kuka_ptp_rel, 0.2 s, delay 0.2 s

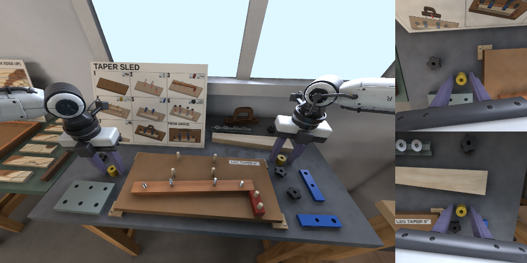R joints 112 48 -124 97 -77 72 -127, 482 -276 17, 0 0 -100, -18 -98 0, 46. L joints 114 59 -121 113 97 -75 53, 419 289 18, 0 0 -100, 6 -100 0, 46. Torso joints 324. Base. Camera 153 3 440, 74 3 -67, 3 -100 0

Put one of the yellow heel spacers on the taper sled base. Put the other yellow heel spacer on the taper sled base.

R: PTP_REL {A1 -0.09, A2 -0.07, A3 0.01, A4 -0.16, A5 0.11, A6 0.07, A7 -0.11}
R: GRIP(4.7)
L: GRIP(6.0)
